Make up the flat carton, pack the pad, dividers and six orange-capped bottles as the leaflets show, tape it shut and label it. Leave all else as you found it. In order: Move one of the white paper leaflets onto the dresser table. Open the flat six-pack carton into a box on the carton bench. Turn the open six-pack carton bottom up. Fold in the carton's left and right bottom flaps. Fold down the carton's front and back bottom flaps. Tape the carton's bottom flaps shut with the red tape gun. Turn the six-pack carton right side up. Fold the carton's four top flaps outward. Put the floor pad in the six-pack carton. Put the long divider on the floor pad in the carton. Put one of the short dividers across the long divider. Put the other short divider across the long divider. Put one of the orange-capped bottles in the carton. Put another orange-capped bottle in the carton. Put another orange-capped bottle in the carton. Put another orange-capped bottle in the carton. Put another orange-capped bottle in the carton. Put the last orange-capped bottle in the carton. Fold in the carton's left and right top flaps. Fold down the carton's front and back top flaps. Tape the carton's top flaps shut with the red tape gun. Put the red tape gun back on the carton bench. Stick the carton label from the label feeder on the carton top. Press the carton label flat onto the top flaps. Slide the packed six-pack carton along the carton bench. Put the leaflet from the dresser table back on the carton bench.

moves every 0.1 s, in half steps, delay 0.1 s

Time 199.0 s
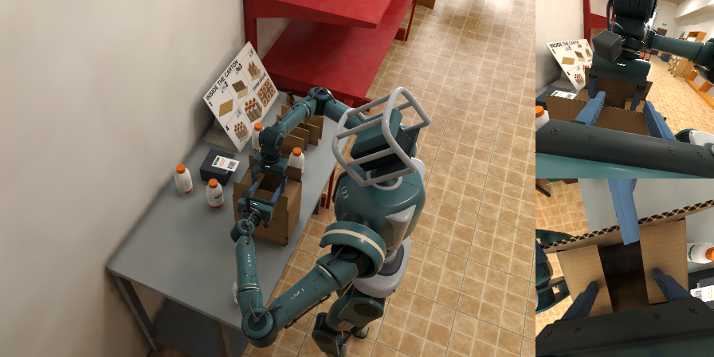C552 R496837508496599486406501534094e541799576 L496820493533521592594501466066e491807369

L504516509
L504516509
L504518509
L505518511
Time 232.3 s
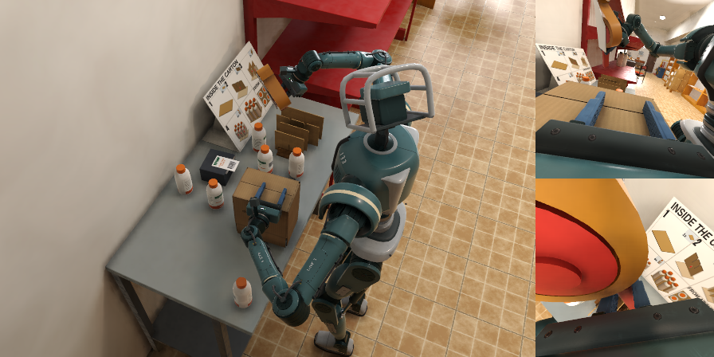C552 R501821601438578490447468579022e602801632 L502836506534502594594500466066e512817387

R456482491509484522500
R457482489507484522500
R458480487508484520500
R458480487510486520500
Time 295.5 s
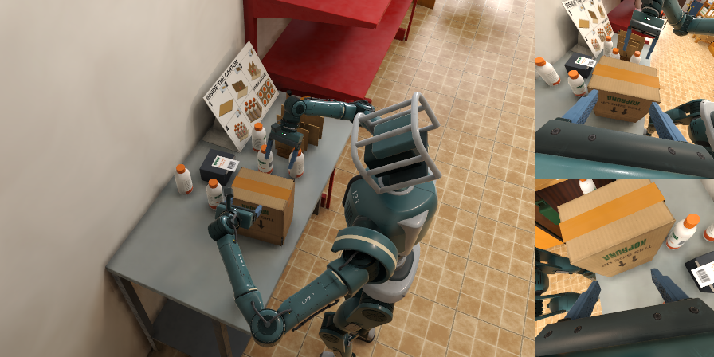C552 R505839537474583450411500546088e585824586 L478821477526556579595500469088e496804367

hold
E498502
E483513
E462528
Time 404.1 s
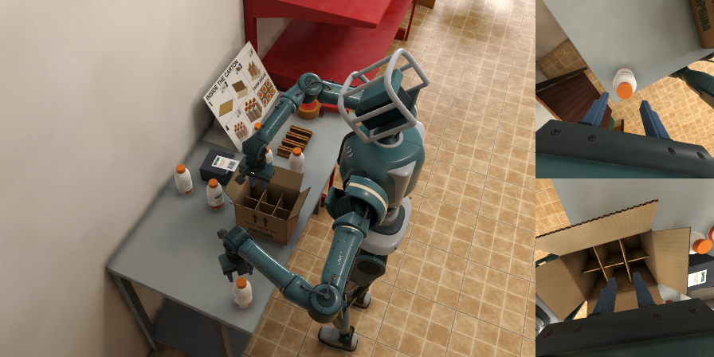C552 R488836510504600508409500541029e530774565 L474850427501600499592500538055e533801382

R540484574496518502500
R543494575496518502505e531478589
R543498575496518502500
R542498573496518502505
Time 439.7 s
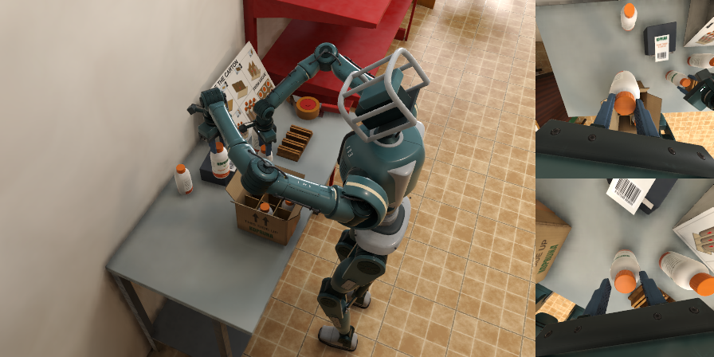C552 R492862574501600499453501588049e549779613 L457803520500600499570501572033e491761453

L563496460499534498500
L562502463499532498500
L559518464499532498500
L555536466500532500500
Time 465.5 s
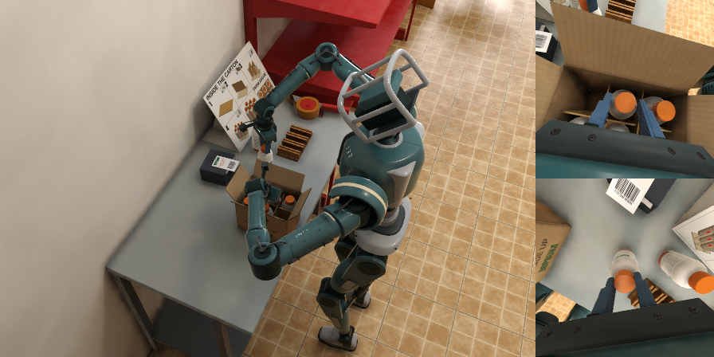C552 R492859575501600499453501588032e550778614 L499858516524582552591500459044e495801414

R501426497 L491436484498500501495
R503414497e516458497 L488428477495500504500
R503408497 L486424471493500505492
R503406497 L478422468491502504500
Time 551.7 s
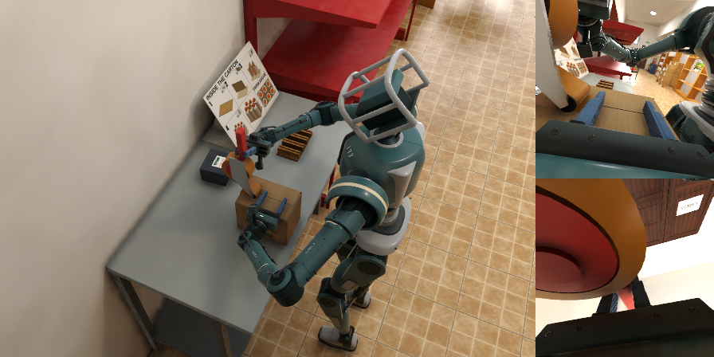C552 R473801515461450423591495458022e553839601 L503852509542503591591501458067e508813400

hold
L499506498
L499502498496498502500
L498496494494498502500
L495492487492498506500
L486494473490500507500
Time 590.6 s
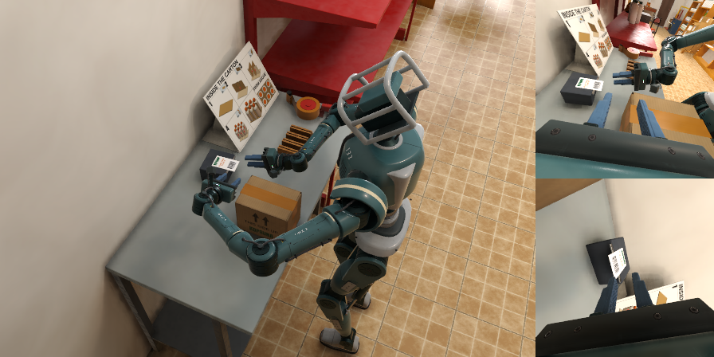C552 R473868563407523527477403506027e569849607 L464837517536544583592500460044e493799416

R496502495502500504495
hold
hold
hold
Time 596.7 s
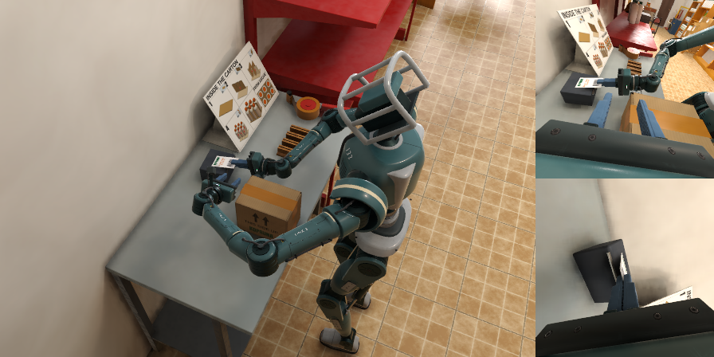C552 R459873567407521531480402506000e562848602 L464837517536544583592500460044e493799416

R496490502499500498500
R496488502499500498500
R498488501
R498490501
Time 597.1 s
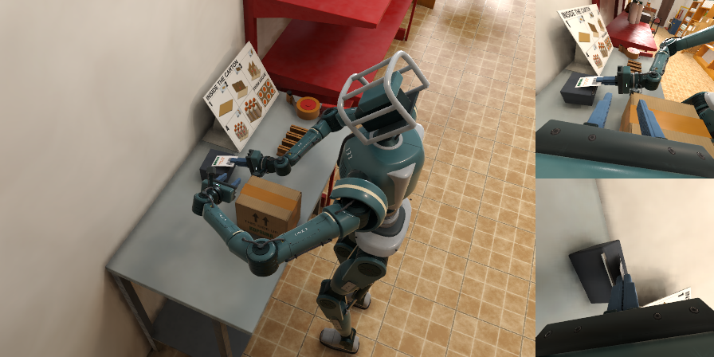C552 R459871567407522531479402507000e562847602 L464837517536544583592500460044e493799416

hold
R500498500
hold
hold
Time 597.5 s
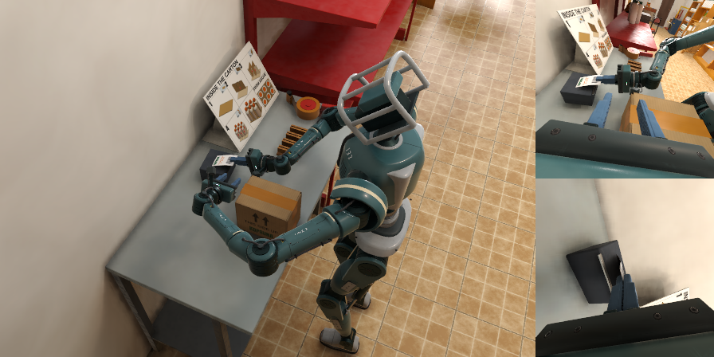C552 R459870567407522531479402507000e562847602 L464837517536544583592500460044e493799416

hold
R500498500
R500494500
R500490500
R500488500
R500488500
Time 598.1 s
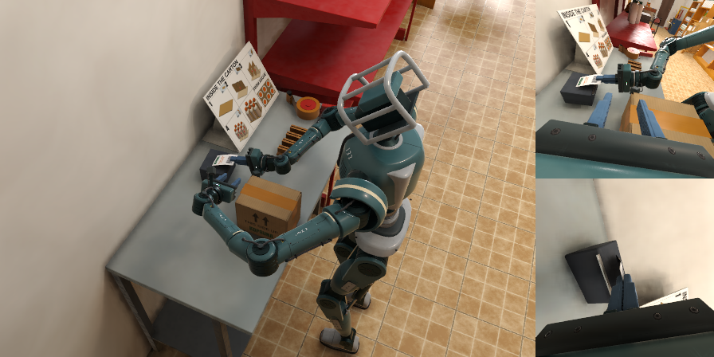C552 R459869567407522531479402507000e562847603 L464837517536544583592500460044e493799416

R500488500
R498486501
R499486503
R501488502
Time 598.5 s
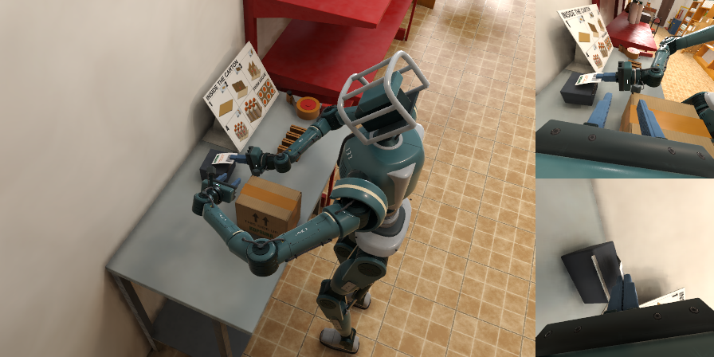C552 R459866567407522531479402507000e561846603 L464837517536544583592500460044e493799416

R500490500
R500488500e493490503
R500488500
R500490500
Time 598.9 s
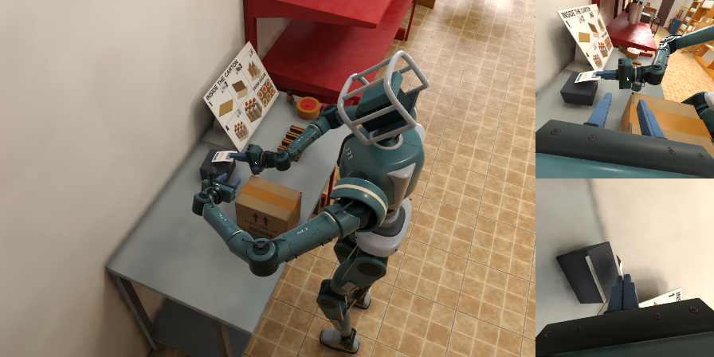C552 R459863567408522531479402507000e561844604 L464837517536544583592500460044e493799416

hold
hold
hold
R500490500
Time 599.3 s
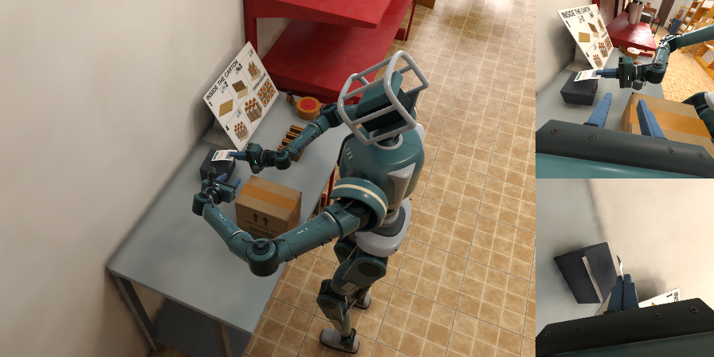C552 R459862567407522531479402507000e560844604 L464837517536544583592500460044e493799416

R500478500
R502466499
R504458498502502499500
R509450496
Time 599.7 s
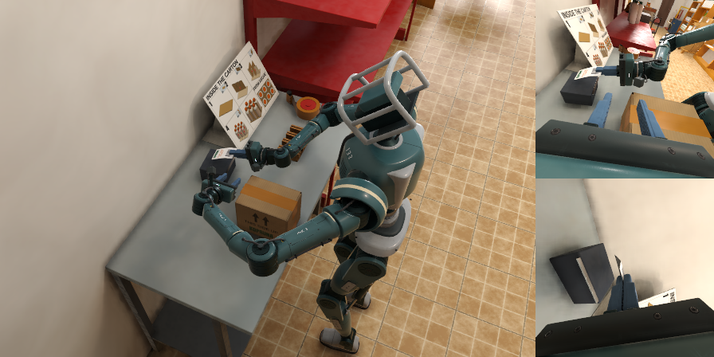C552 R459857567408522531479402507000e560842605 L464837517536544583592500460044e493799416

R515446494501502502500
R519448494502504504500
R520452491502506506500
R524452490502506506500e492490501
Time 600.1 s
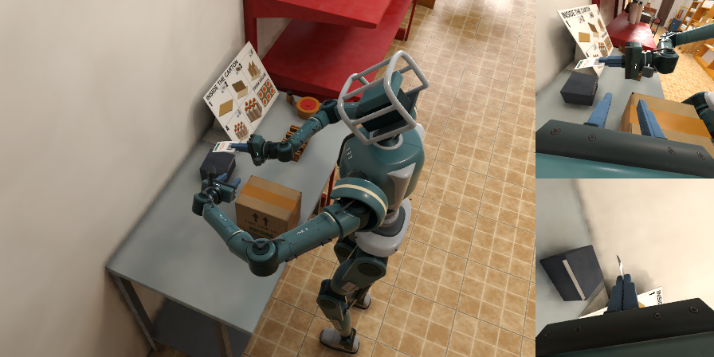C552 R462847566408521533480402506000e559840606 L464837517536544583592500460044e493799416

R527452491500504504500
R527454493502504504500
R524458494502504504500
R517466495502504504500
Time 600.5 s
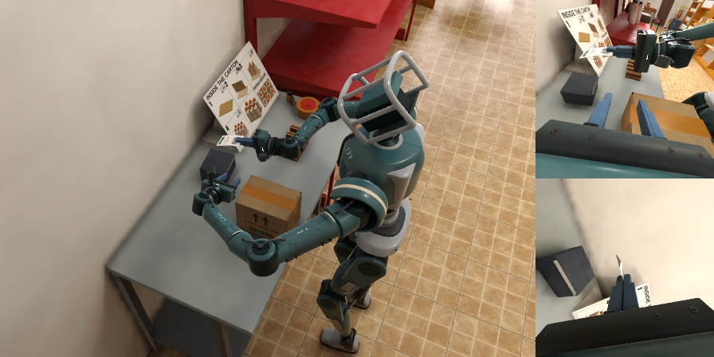C552 R468837564409517537484401506000e557838607 L464837517536544583592500460044e493799416

R511474495
R507486497501502502500
hold
hold
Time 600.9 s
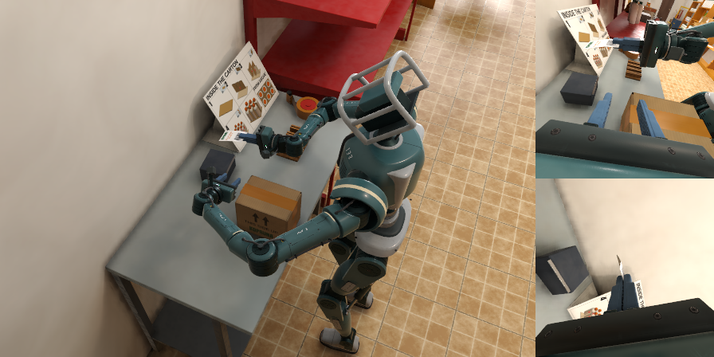C552 R470832563409516538485401505000e557838606 L464837517536544583592500460044e493799416

hold
B497502500
B487507500
B473513500
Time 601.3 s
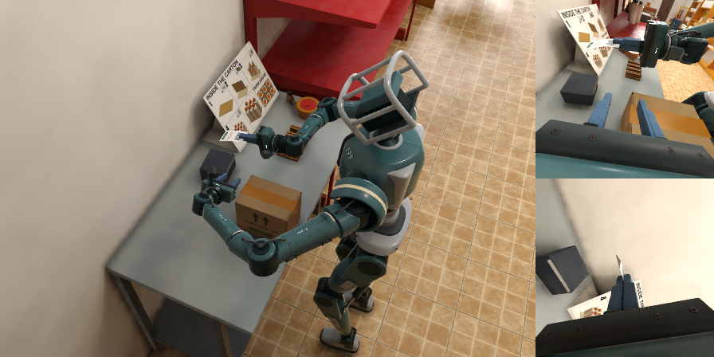C552 R471832563409516538486401506000e558838605 L464837516536544582592500460044e494799414

B460519501
R505496496 B451524501
B447526501
B450525500
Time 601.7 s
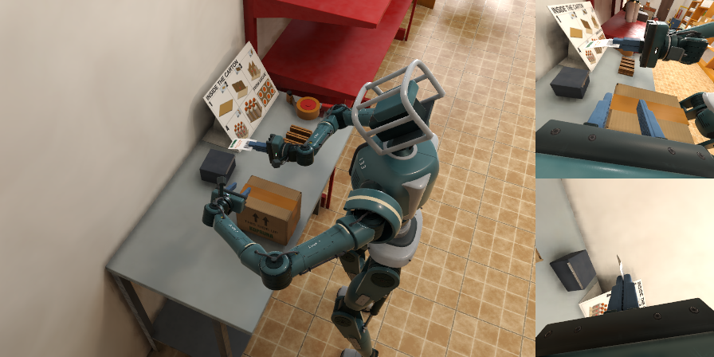C552 R483832548409515538486401506000e572838589 L477837501536544583592500460044e508799398

B456522500
B467517500
B480510501
hold
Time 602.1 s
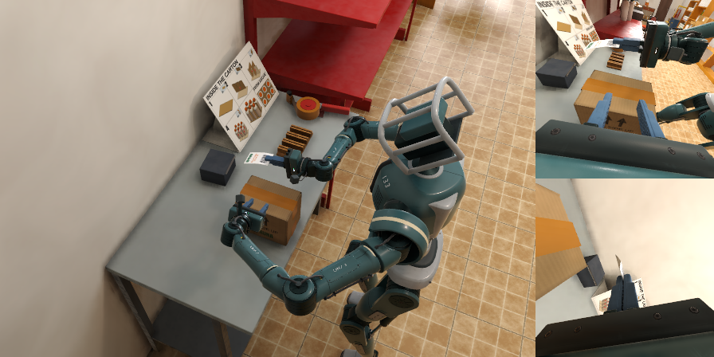C552 R496832533409515538486401505000e583838576 L490837486536543583592500460044e519799385

hold
hold
hold
hold
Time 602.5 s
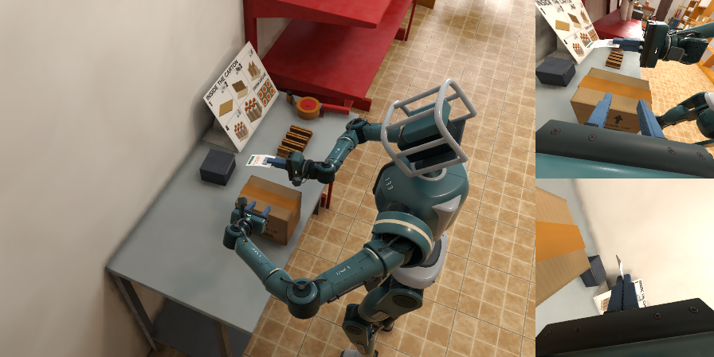C552 R496832533409515538486401506000e583838576 L490837486536544583592500460044e519799385

hold
hold
R502500495 L499500507494500502503
R507500486 L500500515489500505493
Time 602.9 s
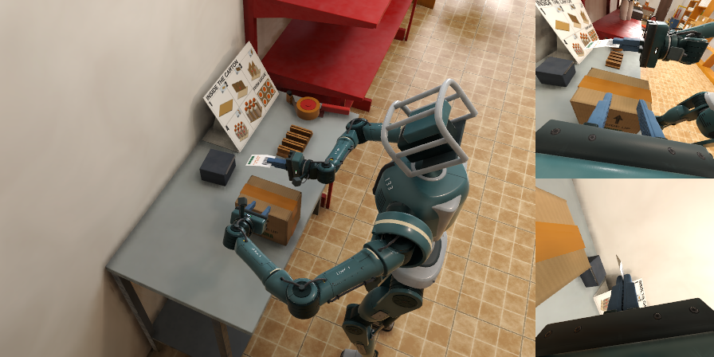C552 R496832533409515538486401505000e583838576 L490837486536544583592500460044e519799386

R512502478499500498500 L500500526482500508500
R513502473499502498500 L500500530477500512487
R515502468499502498500 L499500535473500513500
R517504467499502498500 L498500538470500512494
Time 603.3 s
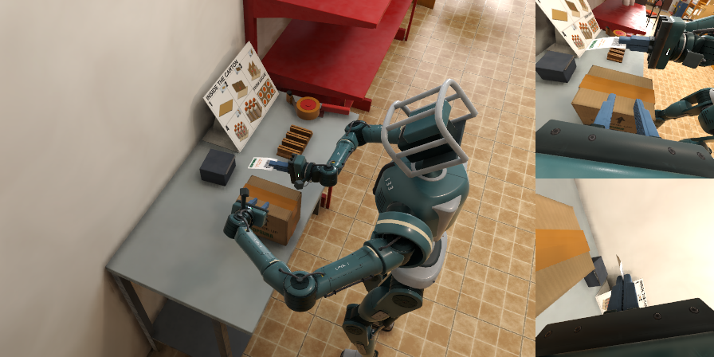C552 R499832528409516539485401506000e580840572 L490837492532557575592500460031e516793392

R519504468498502496500 L496500538469500513500
R519504468 L496498538469500513495
R517504469499502498500 L498498536471500514500
R515508468499502498500 L498496536471500514494
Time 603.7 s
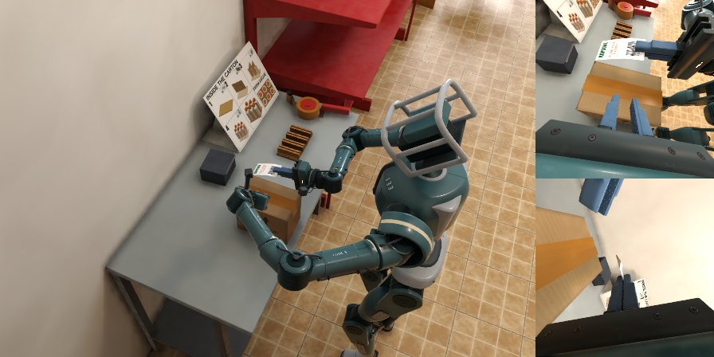C552 R503833521410518539483402507000e578842566 L490837499527575560592500460020e513784404

R514514470 L496496536469500515500e496448573
R512522476499500498500 L496498538469500513495
R509528485 L496498538469500515500
R505530491 L495498535471500514500
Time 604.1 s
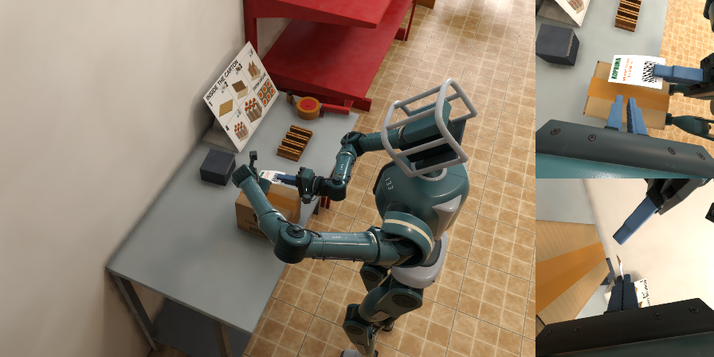C552 R506837515410520540482402508000e578844562 L489836507518589542592500460007e512775420

R501524497 L496496532473500513500
R500520500 L496498528474500511493
R498512501 L497498523478500509500
L497496519483500507500
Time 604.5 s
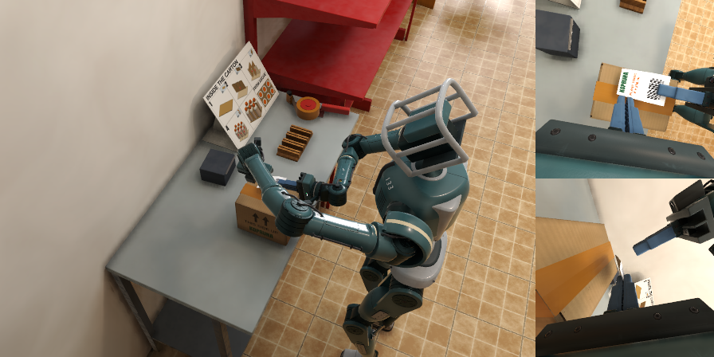C552 R506841514410520540482402508000e579846562 L488835514510597523592500460000e515770435

L500498511
hold
hold
hold
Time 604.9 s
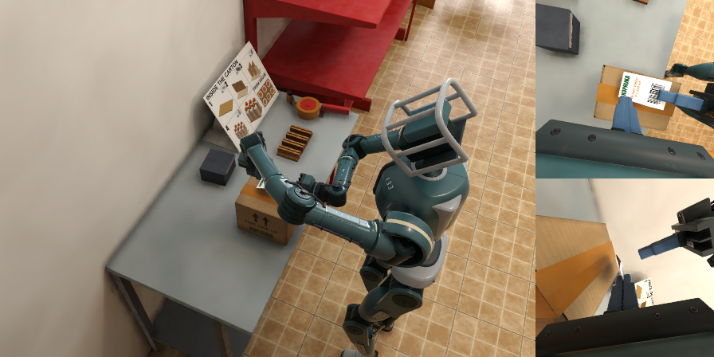C552 R506842514410520540482402508000e579846562 L488835515508598518592500460000e515770439

hold
hold
R499498503
hold
hold
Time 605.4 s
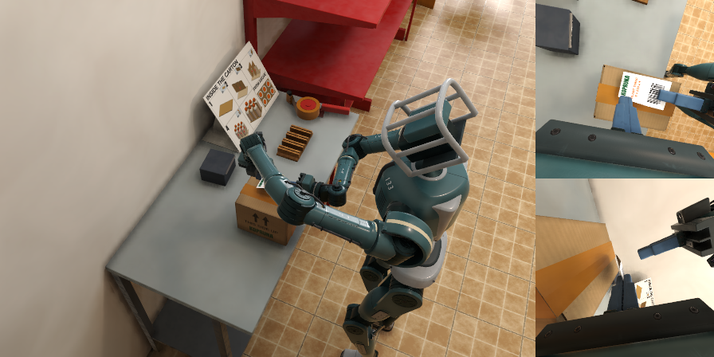C552 R506841515410520540482402508000e579846562 L488835515508598518592500460000e515770439

hold
R502504499 L501504502498500501500
R501506497500502500500 L502508504494500502500
R503508497 L504512505493500503500
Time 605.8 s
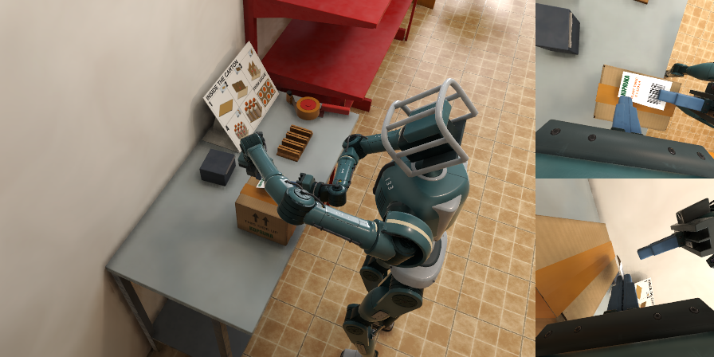C552 R506842514411520540482402508000e579846562 L488836516507598517592500460000e516770440

R503510497 L505512507491500504500
R503512497499502498500e497502497 L505514507490500506500
R503514497 L506518508490500506500
R502514495500502500500 L506518508489500505500
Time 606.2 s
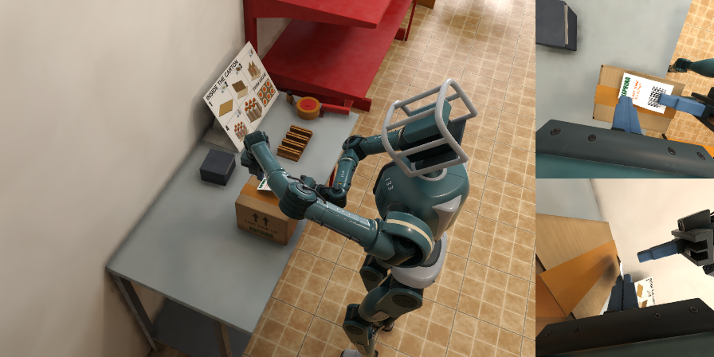C552 R506844514411520541481402508000e579847561 L489839517504599510592501460000e517771445

R503516497 L508518508489500505500
R502514499 L506518508491500504500
R502514499 L505520507491500504500
R504514498 L504520505493500503500
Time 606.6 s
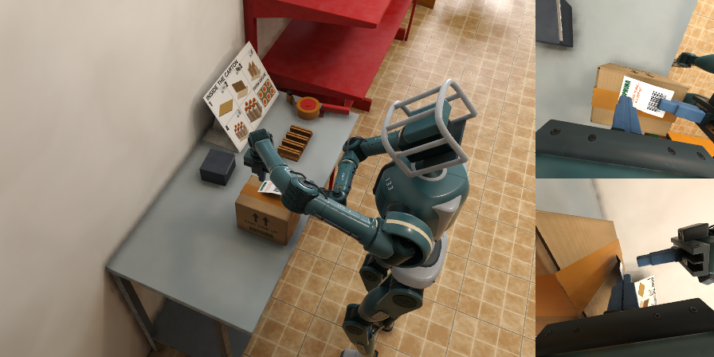C552 R507847513411520542482402508000e580848560 L490842519501600503592500460000e518771449

R506514498 L504520505494500502500
R506512498 L503522503496500502500
R504510498 L503522501
R504508498 L500520500e502502506
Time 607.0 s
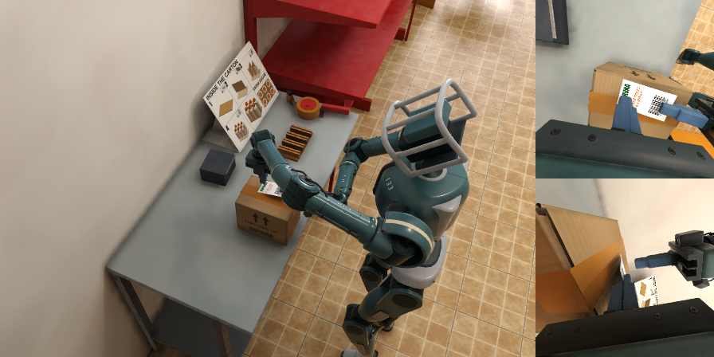C552 R508850513411520542482402508000e581849560 L491847520500600499592500460000e518774453

R504506498 L500518500
L500512500
L500510500
hold
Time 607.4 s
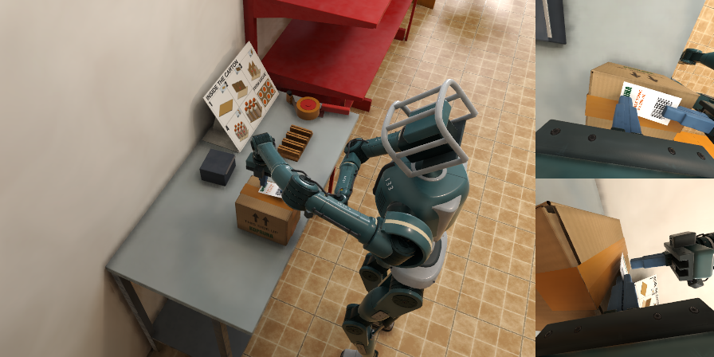C552 R508851513411520542482402508000e581850560 L491850519500600499592500460000e519775453

L500502500
hold
L500500500
hold
L500504500
L502508499
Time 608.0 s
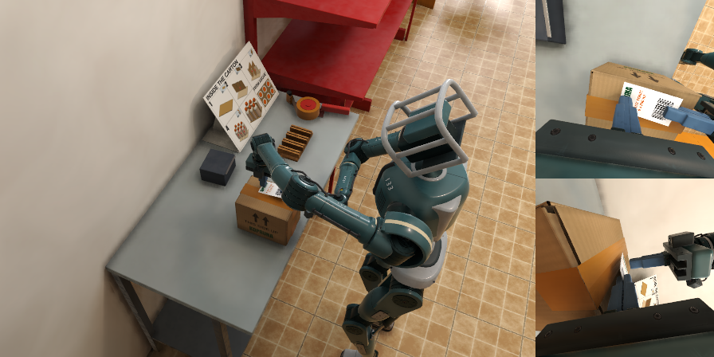C552 R508851513411520542481402508000e581850560 L491851519500600499592500460000e519775453

L502508499
L502506499
L501506497
L501508497
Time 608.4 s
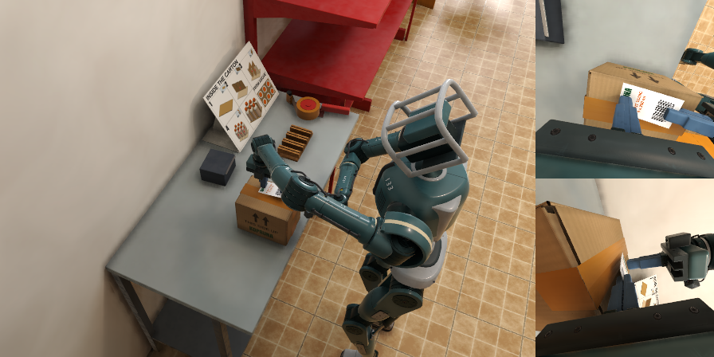C552 R508851513411520542482402508000e581850560 L491852519500600499592500460000e518775453

L502508499
L500506500
L500506500
L500506500
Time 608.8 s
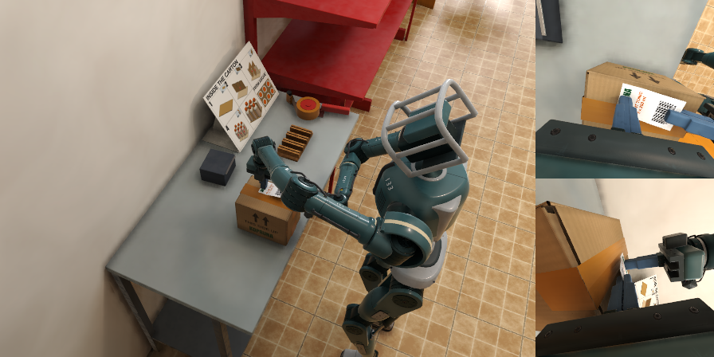C552 R508851513411520542482402508000e581850560 L491853519500600499592500460000e518776453

L500508500
L500508500
L500512500
L500500500
hold
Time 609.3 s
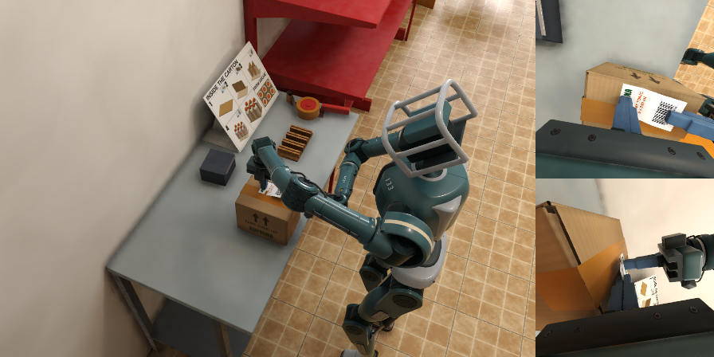C552 R508851513411520542481402508000e581850560 L491854519500600500592500460000e518776453

hold
hold
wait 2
L500502500
L498504501
